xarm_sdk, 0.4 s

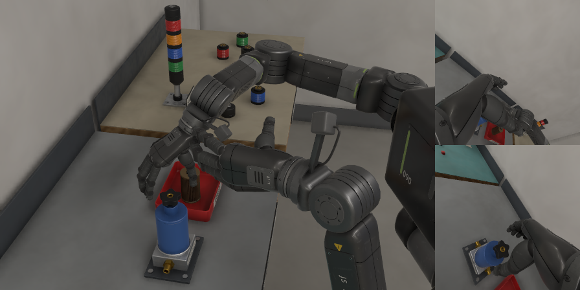R 565 -152 1065, 1 1 -100, 97 24 2, 87, tips 15 -4 124, 21 99 125, 4 99 125, -13 99 122, -28 97 106. L 469 65 1342, 1 -100 -6, -100 -1 8, 96, tips 15 12 123, 21 -106 124, 4 -106 125, -13 -107 122, -28 -104 102. Camera 600 728 1775, -13 -81 -57, -99 16 -1
right.set_servo_cartesian([564.8, -151.7, 1064.9, 179.1, -0.4, 104.2])
right.set_gripper_position(772)
right.move_thumb(14.8, -3.6, 124.4)
right.move_index(21.5, 98.7, 125.3)
right.move_middle(4.1, 98.6, 125.3)
right.move_ring(-12.7, 99.1, 121.9)
right.move_little(-27.7, 96.6, 106.3)
left.set_servo_cartesian([469.3, 64.6, 1342.0, 125.2, -84.2, -34.6])
left.set_gripper_position(850)
left.move_thumb(15.0, 12.0, 123.1)
left.move_index(21.1, -105.6, 124.2)
left.move_middle(4.0, -106.2, 125.3)
left.move_ring(-12.6, -106.9, 121.5)
left.move_little(-28.1, -104.4, 102.2)

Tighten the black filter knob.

right.set_servo_cartesian([529.1, -156.4, 1132.5, 168.2, 0.9, 104.1])
right.set_gripper_position(850)
right.move_thumb(15.5, -12.3, 123.4)
right.move_index(21.5, 106.3, 124.6)
right.move_middle(4.1, 105.9, 125.2)
right.move_ring(-12.8, 107.0, 121.9)
right.move_little(-27.7, 103.6, 102.3)
left.set_servo_cartesian([469.0, 64.5, 1342.1, 125.6, -84.2, -35.0])
